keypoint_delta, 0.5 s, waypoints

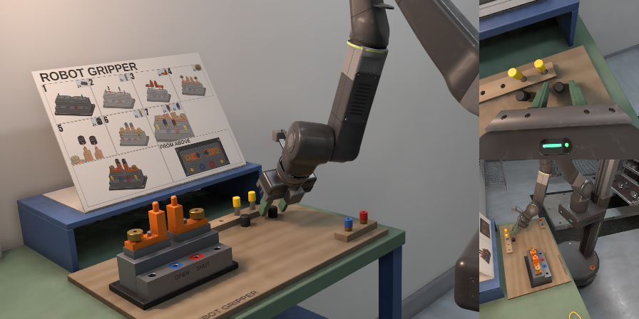R 48 414 1188, -30 76 57, 89 0 46, 39. Base. Camera 1308, -2 25 97, 100 6 0

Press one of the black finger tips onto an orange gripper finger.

R500503502533500518464500482 B500500500
